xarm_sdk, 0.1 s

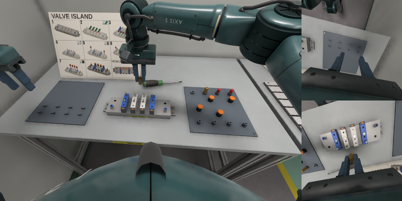R 495 39 123, -1 0 -100, 7 100 0, 14. L 416 409 155, 1 0 -100, 7 100 0, 45. Base. Head 0 48. Camera 108 0 427, 67 0 -74, 0 -100 0
right.set_servo_cartesian([494.8, 39.0, 122.9, -179.9, -0.4, 175.7])
right.set_gripper_position(106)
left.set_servo_cartesian([415.5, 409.4, 154.8, 180.0, 0.5, 175.8])
left.set_gripper_position(349)
base.move(0.0, 0.0, 0.0)
head.move(0.0, 48.0)

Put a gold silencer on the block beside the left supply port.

right.set_servo_cartesian([484.8, 89.9, 118.9, -180.2, -0.3, 175.8])
right.set_gripper_position(64)
left.set_servo_cartesian([415.4, 409.4, 154.7, 180.0, 0.5, 175.8])
base.move(0.0, 0.2, 0.0)
